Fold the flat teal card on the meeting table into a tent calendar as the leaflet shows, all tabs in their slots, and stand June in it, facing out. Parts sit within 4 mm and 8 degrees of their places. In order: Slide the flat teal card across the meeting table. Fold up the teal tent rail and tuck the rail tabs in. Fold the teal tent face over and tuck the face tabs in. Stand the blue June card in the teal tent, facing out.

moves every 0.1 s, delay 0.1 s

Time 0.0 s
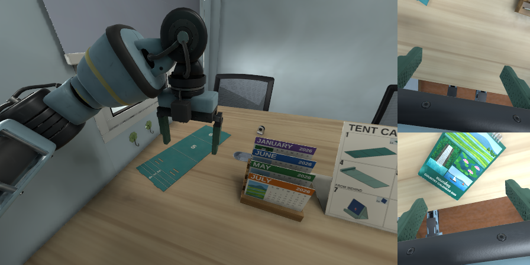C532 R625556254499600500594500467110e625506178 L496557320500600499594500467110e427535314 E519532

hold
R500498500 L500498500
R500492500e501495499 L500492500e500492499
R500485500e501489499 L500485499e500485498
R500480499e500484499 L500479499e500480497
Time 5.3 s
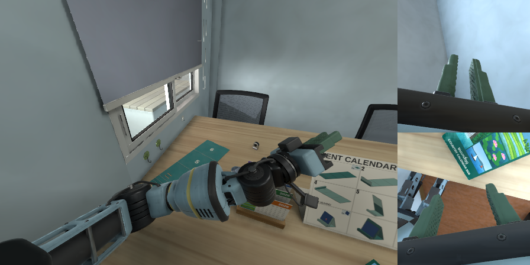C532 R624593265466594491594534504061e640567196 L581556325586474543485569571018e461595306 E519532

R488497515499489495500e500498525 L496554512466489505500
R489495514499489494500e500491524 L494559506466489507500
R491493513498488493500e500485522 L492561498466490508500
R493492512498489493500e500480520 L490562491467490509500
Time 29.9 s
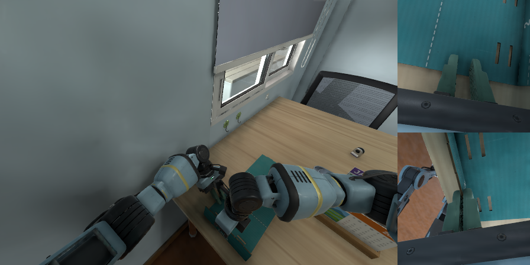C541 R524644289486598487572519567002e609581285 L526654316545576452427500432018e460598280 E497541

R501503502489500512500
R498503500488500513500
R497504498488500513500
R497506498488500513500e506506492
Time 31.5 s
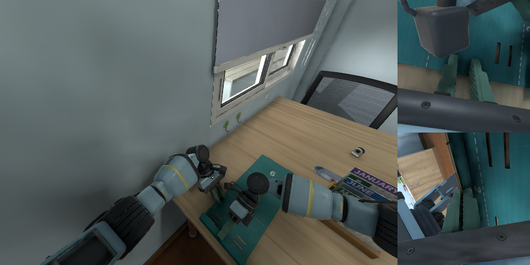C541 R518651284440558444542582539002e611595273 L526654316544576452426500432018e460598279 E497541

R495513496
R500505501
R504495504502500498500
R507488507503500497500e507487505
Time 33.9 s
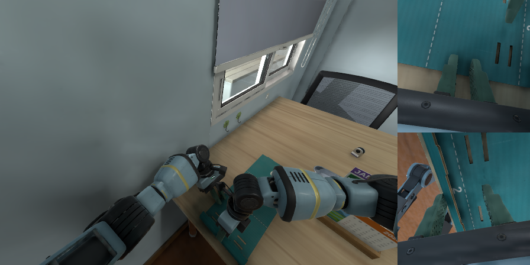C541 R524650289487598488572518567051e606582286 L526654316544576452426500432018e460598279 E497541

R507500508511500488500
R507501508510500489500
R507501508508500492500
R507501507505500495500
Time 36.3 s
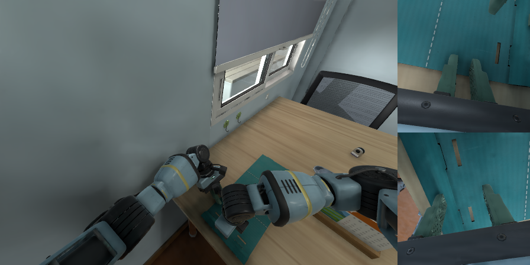C541 R529650294507600507572490568052e601581290 L526654316545576452426501432018e460598280 E497541

R499497499
R492498493
R488499489
R487503488501500499500
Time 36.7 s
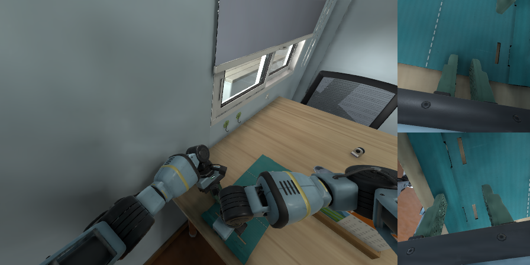C541 R526649291508599507573489568050e598582291 L526654316544576452426500432018e460598279 E497541

R488508490
R492514494501500498500
R496517497501500498500
R499511500
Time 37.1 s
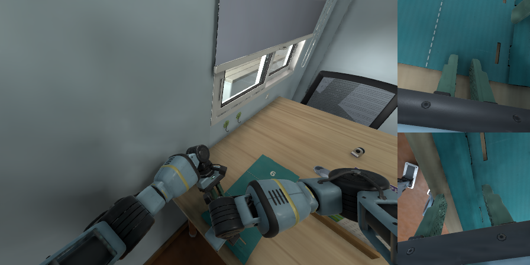C541 R522654287510599509572486568050e592587291 L526654316544576452426501432018e460598279 E497541

R500504501
hold
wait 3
R501501500
hold
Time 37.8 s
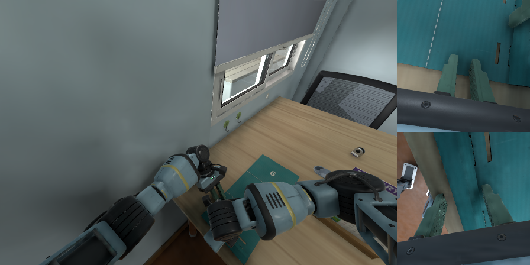C541 R522655287510599510572486568050e592587291 L526654316544576452426501432018e460598279 E497541

hold
hold
R500501501500500500460
R500501501500500500460
R500501501500500500460
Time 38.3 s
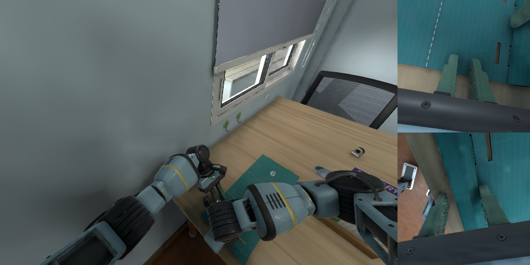C541 R522655287511599510572485567031e592587290 L526654316544576452426500432018e460598279 E497541

R498501499499500501469
hold
hold
R498501499497500503500e503496501
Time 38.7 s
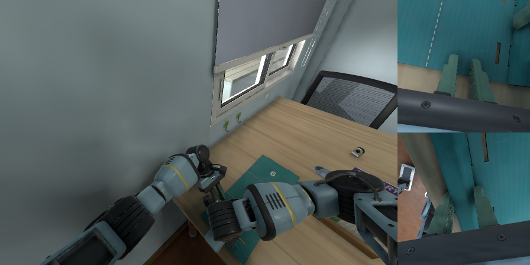C541 R522655287512599511572484567028e592587291 L526654316544576452426500432018e460598279 E497541

R500500500495500505500
R501499502494499506500
R502498503493499507500
R503499503493500507500
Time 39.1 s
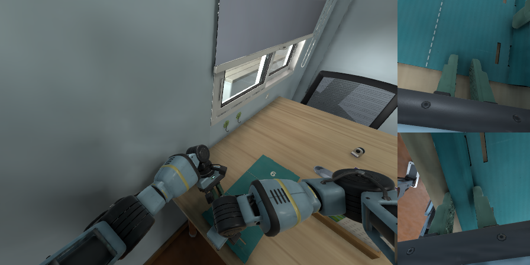C541 R523654288504600504573494568025e597585290 L526654316544576452426501432018e460598279 E497541

R503499504493500507500
R503499504493500507500
R503499504493500507500
R502499503495500506500
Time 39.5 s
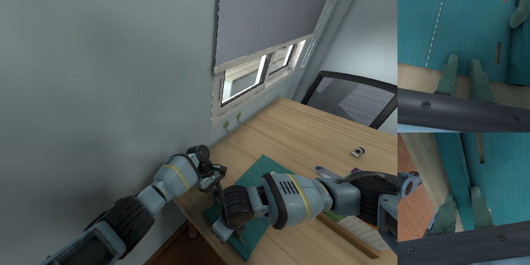C541 R524654289494600494573509568021e603584287 L526654316544576452426501432018e460598279 E497541

hold
hold
hold
R500501501500500500500
hold
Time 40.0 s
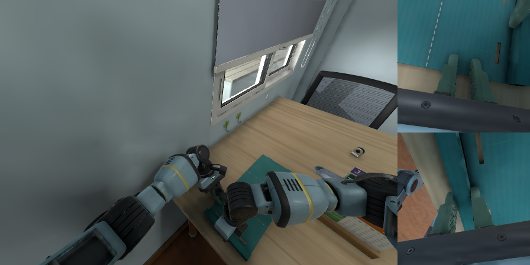C541 R524654289492599493573511568021e604584286 L526654316545576452427501432018e460598279 E497541

hold
hold
R500501501499500500530
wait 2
R501500502
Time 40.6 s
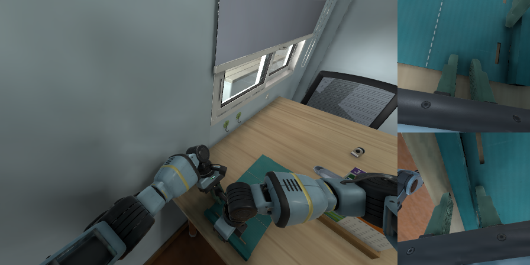C541 R524654289492599493573511568047e604584286 L526654316545576452427501432018e460598279 E497541

hold
hold
R501498501501500500500
R501491501503500497500
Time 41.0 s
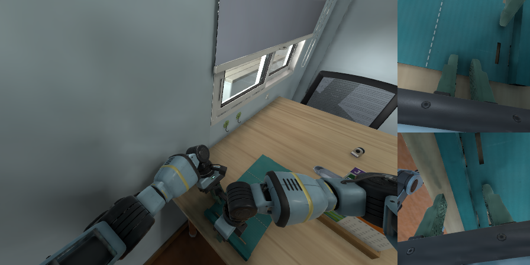C541 R524654289492599493573511568051e604583286 L526654316545576452427501432018e460598279 E497541

R505483506505500495500
R516477518505500495500
R528478527505500496500
R535488533504500499500
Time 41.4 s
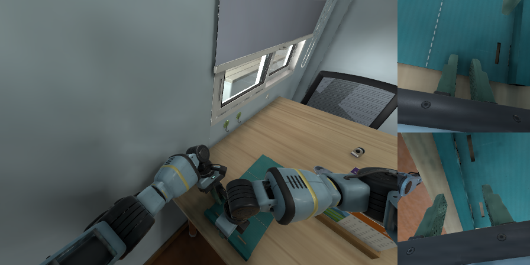C541 R529645294498600500573501568051e608577287 L526654316545576452427501432018e460598279 E497541

R538497536503500501500
R540500538503500501500e526484486
R539500538503500501500
R539501537502500501500
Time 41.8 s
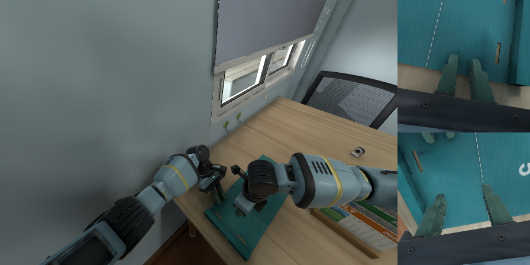C541 R546643309498600505573498568051e620570281 L526654316545576452427501432018e460598279 E497541

R539500538503500501500
R539500538503500501500
R539500537503500501500
R539501537503500501500
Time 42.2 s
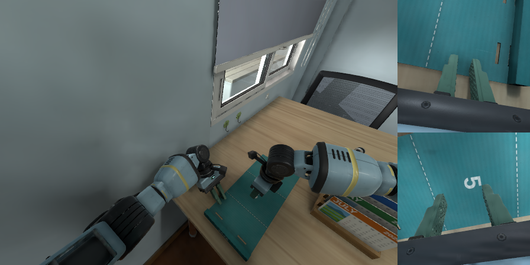C541 R563642325496599509573497568051e626567276 L526654316545576452427501432018e460598279 E497541

R539501537503501501500e505493496
R539501537503501501500
R539500538503500501500
R539501537503500501500
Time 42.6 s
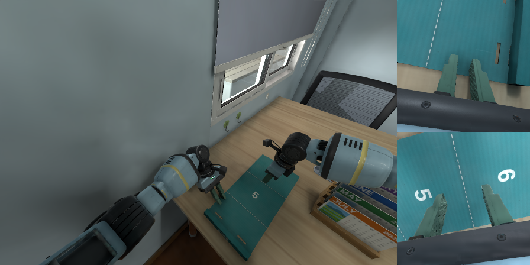C541 R580643341494599514574495567051e627566275 L526654316545576452427501432018e460598279 E497541

R538501537503500501500
R538501537503500501500
R532501531503500501500
R517501517
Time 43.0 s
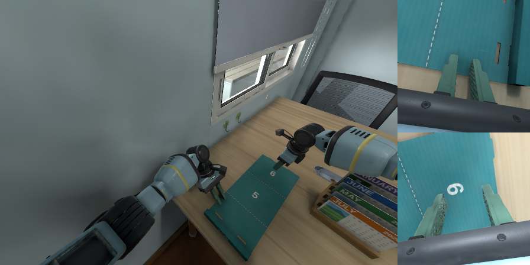C541 R597642357492598518574494567051e625567277 L526654316545576452427501432018e460598279 E497541

hold
R501501501
hold
R505503505
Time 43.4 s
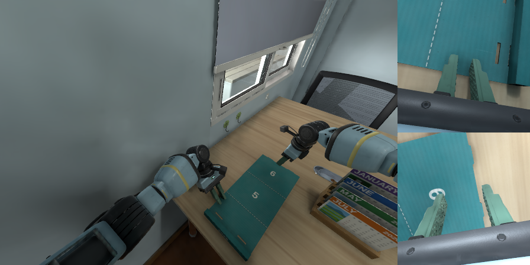C541 R599642359492598519574493567051e624567277 L526654316545576452427501432018e460598279 E497541

R514506514
R521509520499501501500
R524511522
R522515520499500500500
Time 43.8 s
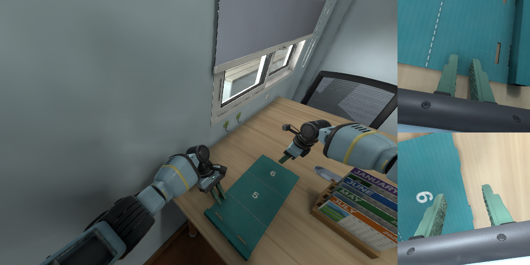C541 R606644365491598518574494567051e618570282 L526654316545576452427501432018e460598279 E497541

R515523515
R508527509500500500500
R504523504
R501515501
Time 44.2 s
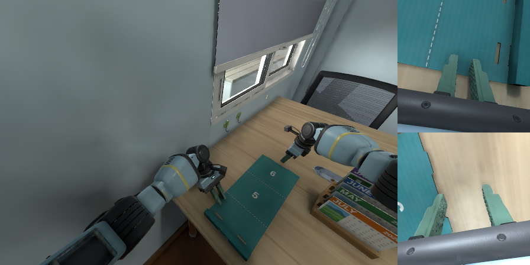C541 R611653370491598517574495567051e608575288 L526654316545576452427501432018e460598279 E497541

R498511499
R497507499
R496507498
R495507497
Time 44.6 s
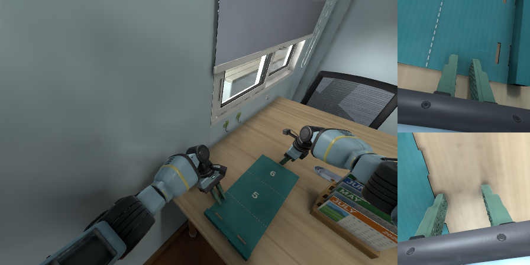C541 R611656370491598518574494567049e609576288 L526654317545576452427501432018e460598280 E497541

R495507497
R495507497
hold
hold
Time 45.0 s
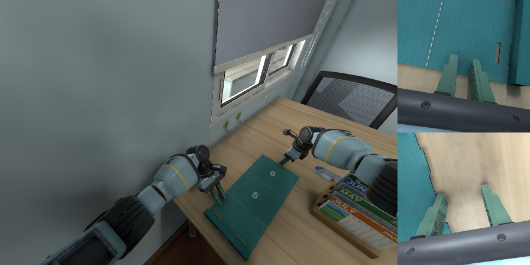C541 R611655369491598519574494567048e610576287 L526654316545576452427501432018e460598280 E497541

hold
R496504498
R496501498e503496500
R497497500e505493500
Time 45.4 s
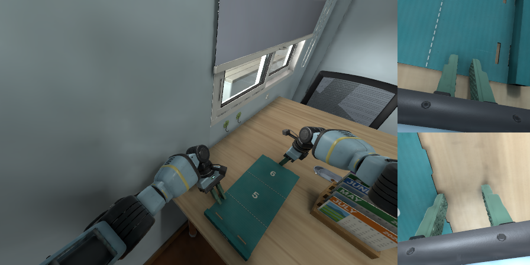C541 R610655368492598518574494567049e611575286 L526654316545576452426501432018e460598279 E497541

R497492500
R496487499
R496482499
R494479497
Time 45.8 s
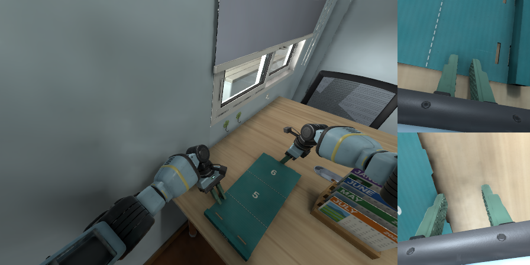C541 R610649368492598518574493567049e614571285 L526654316545576452426500432018e460598279 E497541

R492476496
R489473493
R486471491
R482472487498500502500
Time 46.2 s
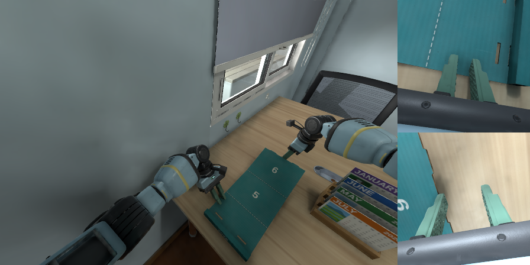C541 R607637365492598518574493567049e621565281 L526654316544576452426500432018e460598279 E497541

R479473485497500503500
R476477482495499507500
R473483480492497510500
R470490477489497512500e502496499
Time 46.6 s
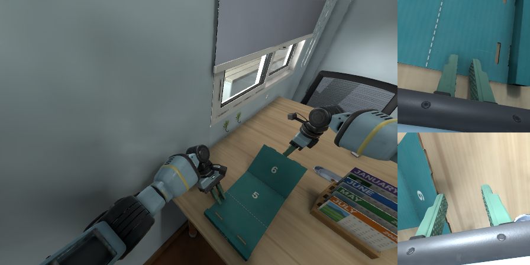C541 R598626358484598512573504568050e626561278 L526654316544576452426501432018e460598279 E497541

R469495476487497513500e500498501
R473499478486496513500
R476505480486496512500
R481509484491498507500
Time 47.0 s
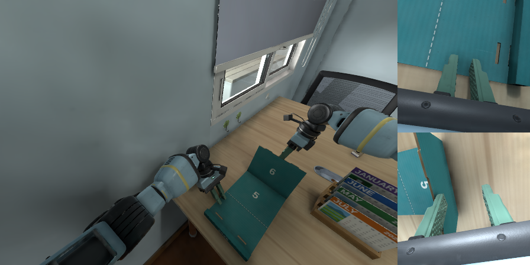C541 R586625347466594491566530568050e625562278 L526654316545576452426501432018e460598279 E497541

R485515487495500501500
R491527492497500498500
R496539496496500497500
R499543500496500497500
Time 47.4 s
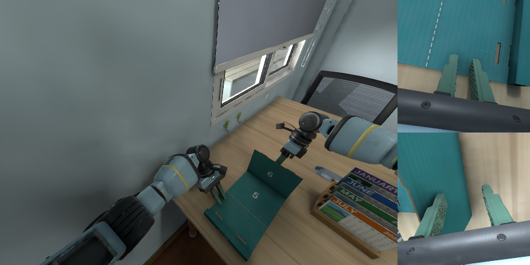C541 R582635343467593485567534566050e622567280 L526654316545576452426501432018e460598279 E497541

R500541501496500497500
R501530501496500496500e485509509
R500516500497500496500
R497496498497500496500
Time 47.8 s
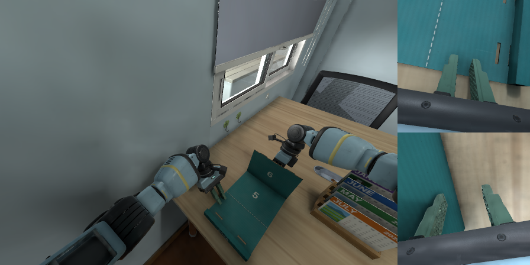C541 R582648343472594480568534565050e616571283 L526654316545576452426501432018e460598279 E497541

R494480495497500497500
R489468491498500498500
R484464486
R479465482
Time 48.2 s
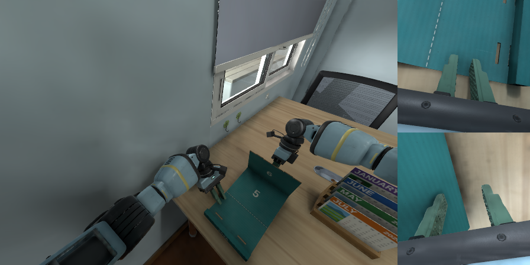C541 R577635338475594477569533564050e620566282 L526654316545576452426501432018e460598279 E497541

R475468479e512485492
R472473476e510487493
R470478474e507491495
R469485473e504495497
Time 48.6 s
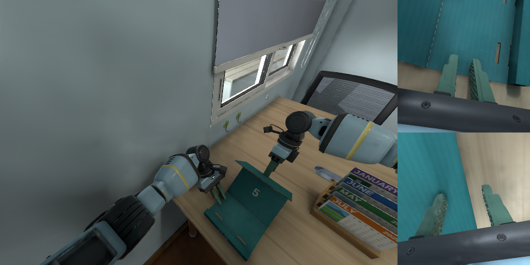C541 R565623327475594477570533564050e625561279 L526654316545576452426501432018e460598279 E497541

R469491474
R470499474
R471506475
R474514478
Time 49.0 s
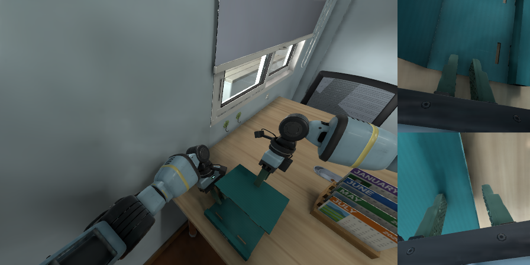C541 R552621315475594477569534564051e625561279 L526654316545576452426501432018e460598280 E497541

R477520481
R482527485499500501500
R486530488
R489524491504500495500e492506506
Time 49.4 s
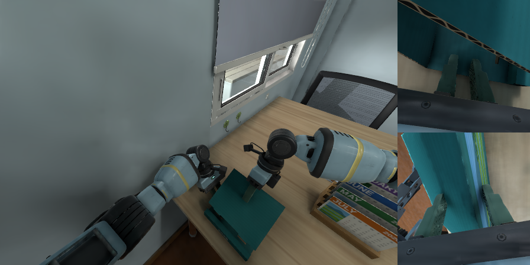C541 R543630308474594476569535563051e622566280 L526654316545576452426501432018e460598279 E497541

R491514492509500489500e490499510
R491509493511500488500e487499512
R491508493511500489500
R494507495508500491500
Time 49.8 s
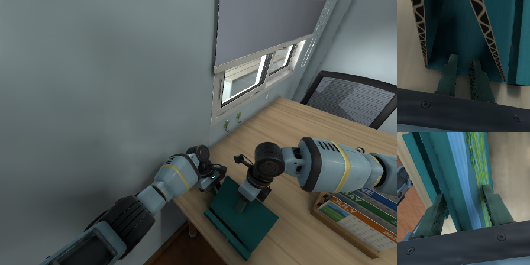C541 R539635304491599492573512567051e617566285 L526654316545576452426501432018e460598279 E497541

R496507498506500494500
R498508500504500496500
R499507500
R500506500500500499500
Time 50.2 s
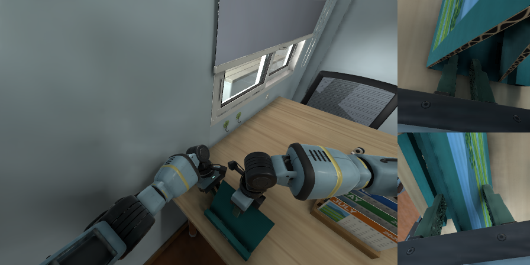C541 R538637303498600499574502567052e613567287 L526654316545576452426501432018e460598280 E497541

hold
hold
R500504501499500501491
R501503501
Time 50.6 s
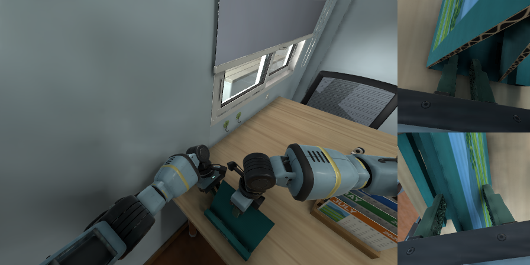C541 R538637303499600499574502567051e613567287 L526654316545576452426501432018e460598279 E497541

hold
hold
hold
R499502500499500500506 L499508499500500501500
R499499500 L500500501
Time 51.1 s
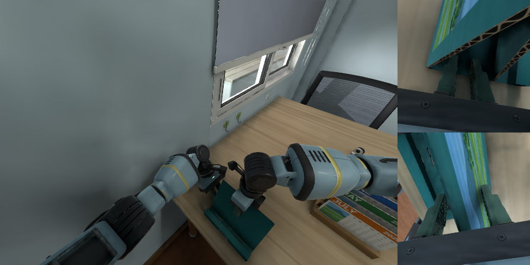C541 R538637303499600499574502567053e613567287 L526654316544576452426500433018e460598279 E497541

R500489501 L497496503502500502500
R500477501 L493492506505500504500
R500464500 L489491510508500508500
R502454500501500499500e504474502 L487491515511500511500
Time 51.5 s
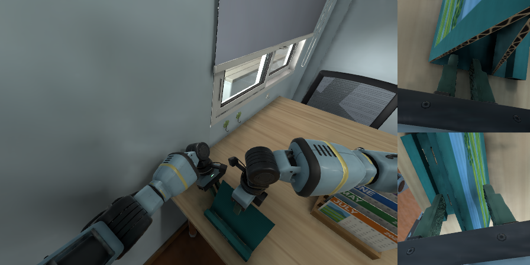C541 R538627302498600499574502567054e614563287 L523651319539582457426500433018e457598279 E497541

R509451500e508471498 L488487521513502511500
R517455499501500499500e515475491 L491483526512505510500
R528467497 L497478529509508508500
R536477497500500500500 L503476532507509506500
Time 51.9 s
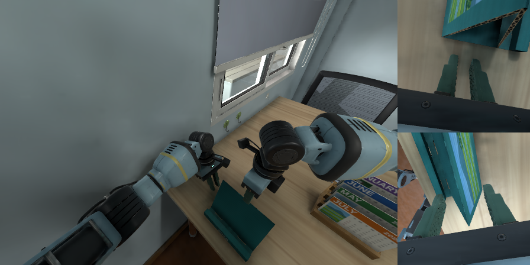C541 R545608302500600501574500567054e621552283 L519643330524593470422500438018e460589285 E497541

R542482497501500501500 L504482524505507504500
R546482496
R548484495501501500500 L500500501
R550486496501501500500 L499501500500500500500
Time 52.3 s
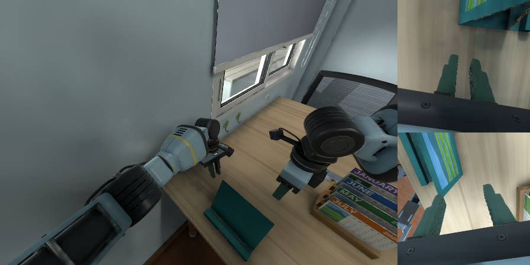C541 R565599300498600503574500567054e635549265 L520639336519595473418500443018e466580288 E497541

R552489496
R552492496500501501500
R552494496501501501500
R552495495
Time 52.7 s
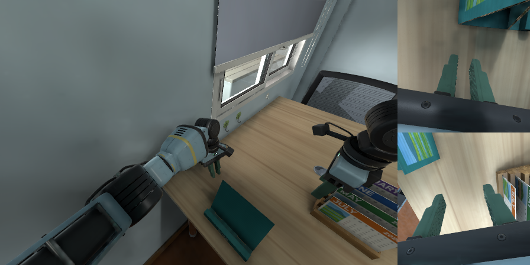C541 R588595299496600504575500566054e645548243 L520639336519595473418500443018e466579288 E497541

R551497495501500500500
R552498496501501500500
R553498496501501500500e504501464
R553498495e502502469
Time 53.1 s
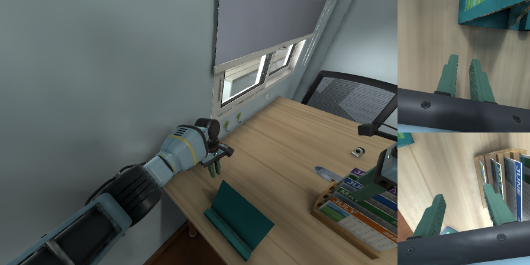C541 R611593296495600505576500565054e648547224 L520638336519595473418500443018e466580288 E497541

R552498495501500500500e500502474
R552497496501501501500e499500479 L501499500
R538499497e500502486
R516500498
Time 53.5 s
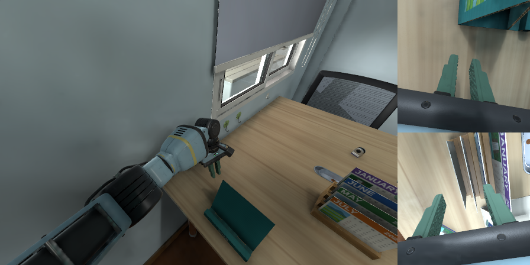C541 R632592294494600506576501565054e648548215 L520639336518595473418500443018e466580288 E497541

R503500500
hold
hold
hold
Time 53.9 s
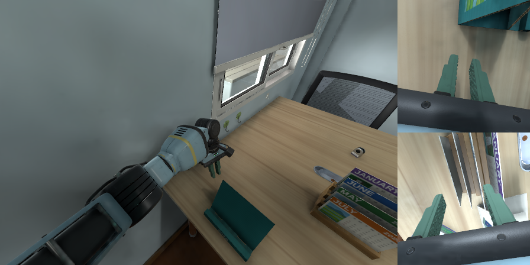C541 R633593294494600506576500565054e648548215 L520639336519595473418500443018e466580288 E497541

hold
R499500499
hold
R499500500
hold
R500500500 L500500500
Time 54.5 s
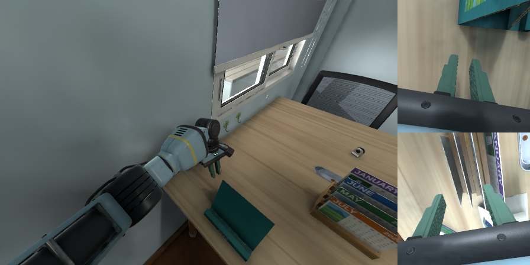C541 R632593294494600506576500565054e648548215 L520639336519595473418500443018e466580288 E497541

E497501
E479506
E450513
E423521
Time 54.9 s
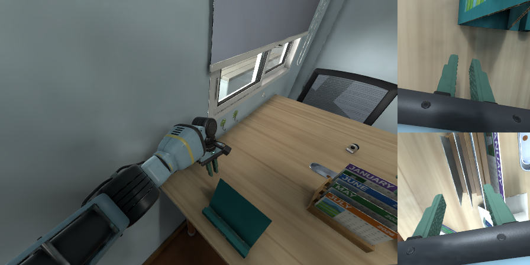C543 R627592305494600506571500571054e648548227 L511638337521595475423500437018e461579285 E492543

E411524
E422521
E450513
hold
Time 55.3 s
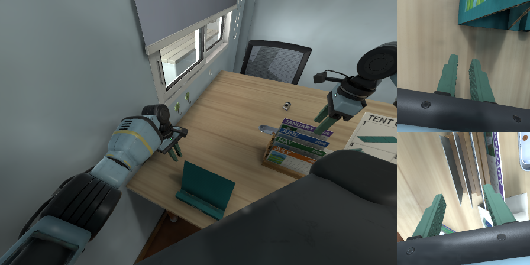C548 R594590343492600504543500590054e641546277 L475636336528595483448500415018e445577269 E473548

hold
hold
hold
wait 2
R498502506500500500462
